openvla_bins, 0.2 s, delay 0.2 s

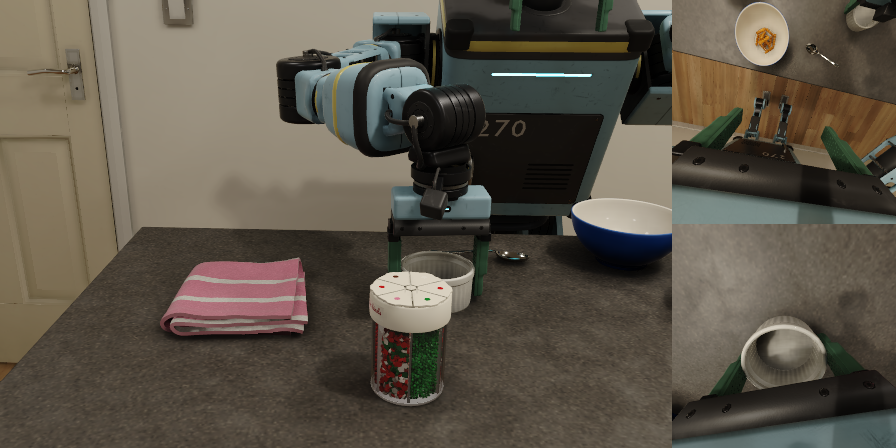R 123 75 835, 1 94 35, -100 1 0, 89. L 318 -288 968, 0 94 35, -100 -2 5, 110. Camera 1291, 0 -94 -35

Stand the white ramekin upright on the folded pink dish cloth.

125 113 122 128 128 128 183 128 128 128 128 128 128 255
